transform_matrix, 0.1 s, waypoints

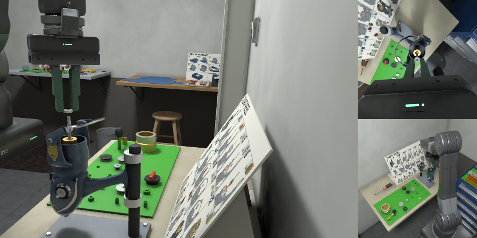R 471 -269 255, 0 0 -100, -76 -65 0, 15. Base. Camera 747 -768 373, -13 96 -25, 99 15 5
matrix: 0.649 -0.761 0.000 0.471 -0.761 -0.649 -0.002 -0.269 0.001 0.001 -1.000 0.255; gripper: 0.015
base: 0.000 0.000 0.000

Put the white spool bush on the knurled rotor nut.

matrix: 0.655 -0.756 -0.002 0.471 -0.756 -0.655 -0.004 -0.269 0.002 0.004 -1.000 0.252; gripper: 0.010
base: 0.001 0.000 0.001
